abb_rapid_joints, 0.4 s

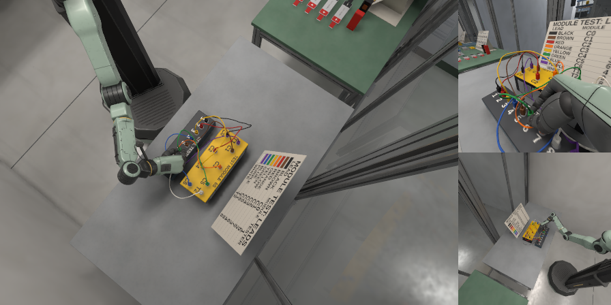R joints 12 40 64 52 -107 -35, 657 62 105, -46 38 -80, 63 78 0, 0, tips 18 41 149, 22 67 151, 8 54 76, -14 52 67. Torso joints 655. Base. Camera 997 122 1289, -19 11 -98, 46 89 0
MoveAbsJ [11.9,40.0,63.7,52.1,-107.1,-35.4], vmax, fine, tool0;
g_MoveTo 0.3;
Set_thumb [17.8,41.1,148.7];
Set_index [21.7,66.8,150.6];
Set_middle [8.0,54.2,75.6];
Set_ring [-13.6,52.4,67.2];
Set_torso [655.4];
Set_base [0.0,0.0,0.0];

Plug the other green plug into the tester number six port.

MoveAbsJ [11.8,40.5,61.5,52.2,-106.6,-35.8], vmax, fine, tool0;
g_MoveTo 0.0;
Set_thumb [24.1,78.1,132.6];
Set_index [29.7,30.2,131.7];
Set_middle [8.0,54.2,75.7];
Set_ring [-13.5,52.4,67.3];
Set_base [-0.2,0.0,0.0];
